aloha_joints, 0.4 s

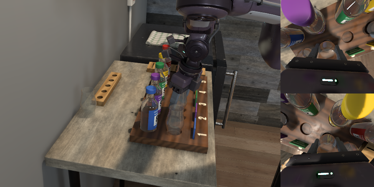R joints 105 38 -121 129 -60 -13 147, 368 -113 931, 15 9 -98, 48 -87 0, 56. L joints 104 29 -119 127 -61 -14 156, 370 72 932, 18 -9 -98, -46 -89 0, 54. Torso joints 777. Base. Camera 351 894 1414, 15 -86 -49, -98 -19 4
[1.807, 0.514, -2.069, 2.212, -1.060, -0.245, 2.719, 0.49, 1.829, 0.664, -2.114, 2.253, -1.051, -0.228, 2.568, 0.51, 0.777, 0.000, 0.000, 0.000]

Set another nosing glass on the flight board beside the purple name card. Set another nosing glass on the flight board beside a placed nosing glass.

[1.806, 0.518, -2.071, 2.211, -1.058, -0.247, 2.714, 0.46, 1.825, 0.656, -2.111, 2.247, -1.051, -0.228, 2.571, 0.48, 0.777, 0.000, 0.000, 0.000]
